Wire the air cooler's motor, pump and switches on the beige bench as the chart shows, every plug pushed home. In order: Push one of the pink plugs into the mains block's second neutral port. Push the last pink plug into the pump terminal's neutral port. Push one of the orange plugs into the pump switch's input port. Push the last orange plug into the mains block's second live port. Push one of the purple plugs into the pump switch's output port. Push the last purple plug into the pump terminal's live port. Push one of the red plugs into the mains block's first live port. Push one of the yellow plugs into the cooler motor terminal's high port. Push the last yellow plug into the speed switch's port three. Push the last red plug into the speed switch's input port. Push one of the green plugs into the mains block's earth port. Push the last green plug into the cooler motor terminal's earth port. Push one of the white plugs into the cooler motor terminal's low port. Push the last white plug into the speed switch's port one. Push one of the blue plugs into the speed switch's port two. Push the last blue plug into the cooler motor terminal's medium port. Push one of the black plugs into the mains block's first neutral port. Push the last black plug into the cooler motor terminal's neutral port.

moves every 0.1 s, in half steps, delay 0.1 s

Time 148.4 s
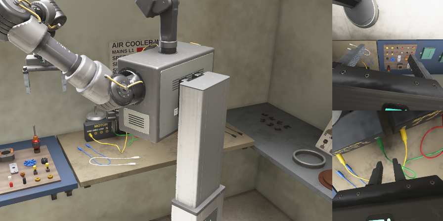C524 R443729696495598518597500524026e490627706 L398624559500600500403500478110e396548496

R542502425494584499500
R544502424493588500500e484514486
R542502425493586500500e483500489
R542500425494588502500e485496491
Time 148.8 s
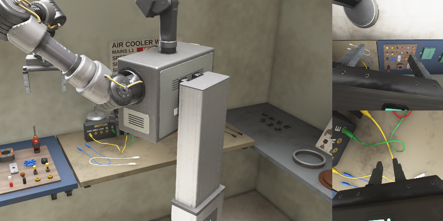C524 R451730680505599514593501465026e487630704 L398624559500600500403500478110e396548496

R541500428495588503500e495504496
R540498429493586504500e501510497
R540498429493586504500e499504498
R535498437496576505500e498508497
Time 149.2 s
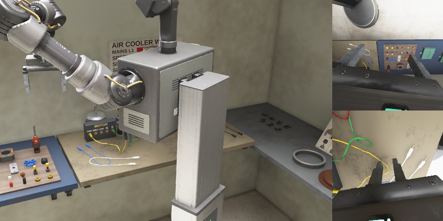C524 R460730665508600506555500416026e486630703 L398624559500600500403500478110e396548496

R530498447498566504500
R522500464498544501500
R511500481498524501500
R505500492
